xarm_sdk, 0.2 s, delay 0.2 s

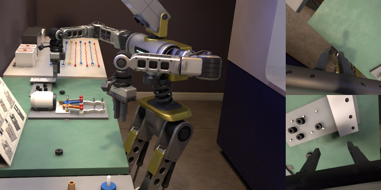R 347 -440 977, 0 1 -100, -50 -86 0, 72. L 400 320 1032, 0 0 -100, 14 -99 0, 26. Base. Camera 1033 1367 1547, -54 -78 -33, -83 55 7
right.set_servo_cartesian([346.6, -440.4, 977.4, -179.8, 0.3, -30.2])
right.set_gripper_position(554)
left.set_servo_cartesian([400.2, 320.1, 1031.9, 179.9, 0.1, 7.9])
left.set_gripper_position(202)
base.move(0.0, 0.0, 0.0)

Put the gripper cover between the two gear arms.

right.set_servo_cartesian([347.6, -499.8, 953.5, -180.0, 0.1, -24.2])
left.set_servo_cartesian([400.3, 320.2, 1031.8, 179.9, 0.1, 7.9])
base.move(-0.2, 0.0, 0.0)
